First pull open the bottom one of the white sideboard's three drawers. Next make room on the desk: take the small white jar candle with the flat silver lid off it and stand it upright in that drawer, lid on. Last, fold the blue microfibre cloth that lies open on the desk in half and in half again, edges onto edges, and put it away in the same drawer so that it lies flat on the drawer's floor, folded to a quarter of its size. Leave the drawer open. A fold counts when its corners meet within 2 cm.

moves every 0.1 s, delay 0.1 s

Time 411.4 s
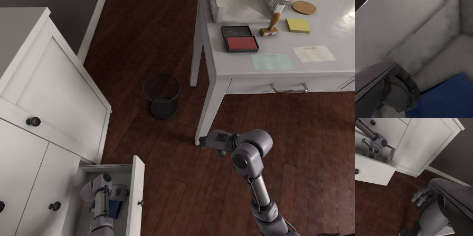C562 R537665300500600500413500550060t515509625i524584625m505584625r489540566l473537560e580654222 L422750259483599503402483508000t515453621i521445625m505449622r488457556l472460551e443651211 E480562

hold
hold
Lt501494498m500502500r500500501
L501500500t500501500i500503499m500498501r500501504l500501503
Lt500508502i500499500m500494502r500503507l500501506
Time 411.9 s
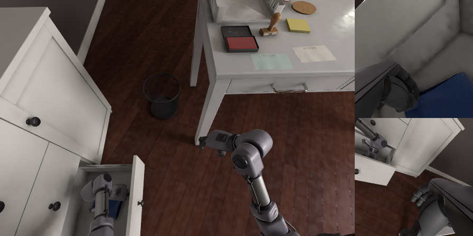C562 R537665300500600500413500550060t515509625i524584625m505584625r489540566l473537560e580654222 L422750259483598503402483508000t516453621i521445625m505449623r488457556l472460551e443650211 E480562

L502500500500500499500t499510503i500497501m500493502r500501506l501502508
Lt499510503i500495501m500493502r500501506
L501500500i500497501m500497501r500500504
L501499500t500505500i500496500m500496500
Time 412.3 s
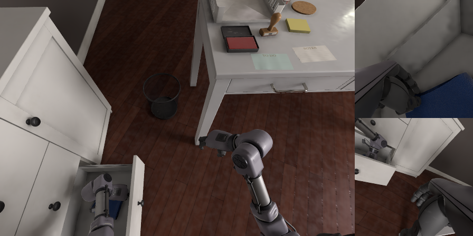C562 R537665300500600500413500550060t515509625i524584625m505584625r489540566l473537560e580654222 L423750259484599503402484508006t515463624i521442625m505442625r489459563l473462559e443651211 E480562

L502499500500500499500t500501500i500500499m500499500
L502499500t500504500i500497500m500496500
L501499500500499500500t500501500i500499500m500499500
L501497500500497500500t500505500i500495500m500496500
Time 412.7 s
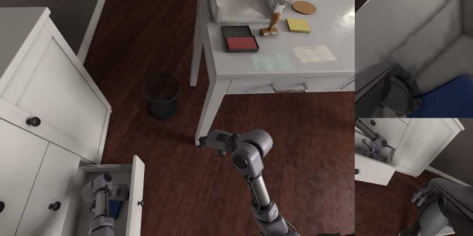C562 R537665300500600500413500550060t515509625i524584625m505584625r489540566l473537560e580654222 L423750259485599503402484508012t515467624i522440625m505439625r489460566l473462560e443651211 E480562

L501496500500495500500t500501500i500499500m500499500
L500495499500492501500t500503500i500497500m500497500
L499494500500488502500m500499500
L498494500500484502500t500502500i500497500m500498500
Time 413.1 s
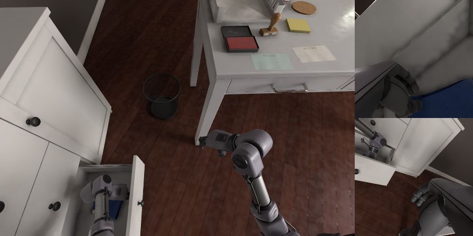C562 R537665300500600500413500550060t515509625i524584625m505584625r489540566l473537560e580654222 L424748259483599502401483499020t515471624i522436625m505436625r489460566l473462560e444652208 E480562

L496493501501481503500i500499500
L496494501501480503500t500502500i500499500m500498500
L496494501501480503500i500499500
L497494501500481503500
